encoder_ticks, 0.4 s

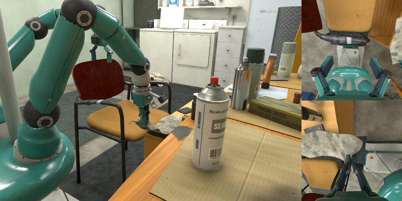R joints 23 6 122 -24 38 83, 384 -376 694, 14 0 -99, -99 0 -14, 4. L joints -33 47 47 -17 97 32, 527 -8 878, 0 0 -100, 0 -100 0, 96. Torso joints 281. Camera -330 -864 1087, 79 51 -33, 55 -84 1
2312,2119,3439,1770,2485,2993,4,1676,2578,2582,1855,3154,2414,96,281

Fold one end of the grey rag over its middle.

2288,2156,3371,1773,2554,3005,4,1676,2579,2582,1855,3154,2414,96,281
